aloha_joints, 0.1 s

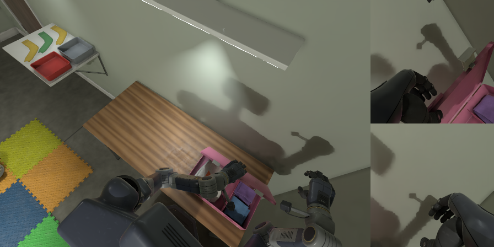R joints 25 60 1 114 29 -108 -4, 518 -297 477, 51 4 -86, 86 7 51, 44, tips 15 17 124, 21 76 125, 4 77 125, -13 77 122, -27 79 109. L joints -12 39 -43 112 -7 -89 34, 459 -98 303, 37 -17 -91, -84 36 -41, 29, tips 15 -25 124, 21 -69 125, 4 -69 125, -13 -69 122, -27 -71 109. Torso joints 603. Base. Camera 113 18 1161, 43 25 -87, 58 -81 6
[-0.209, 0.677, -0.742, 1.954, -0.119, -1.553, 0.597, 0.30, 0.015, -0.025, 0.124, 0.021, -0.069, 0.125, 0.004, -0.069, 0.125, -0.013, -0.069, 0.122, -0.027, -0.071, 0.109, 0.443, 1.054, 0.022, 1.989, 0.509, -1.880, -0.071, 0.46, 0.015, 0.017, 0.124, 0.021, 0.076, 0.125, 0.004, 0.077, 0.125, -0.013, 0.077, 0.122, -0.027, 0.079, 0.109, 0.603, 0.000, 0.000, 0.000]

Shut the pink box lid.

[-0.195, 0.580, -0.798, 2.015, -0.200, -1.509, 0.603, 0.30, 0.015, -0.025, 0.124, 0.021, -0.068, 0.125, 0.004, -0.068, 0.126, -0.013, -0.069, 0.122, -0.027, -0.071, 0.109, 0.443, 1.054, 0.021, 1.990, 0.509, -1.879, -0.071, 0.47, 0.015, 0.017, 0.125, 0.021, 0.077, 0.125, 0.004, 0.077, 0.125, -0.012, 0.077, 0.121, -0.027, 0.079, 0.109, 0.603, 0.000, 0.000, 0.000]
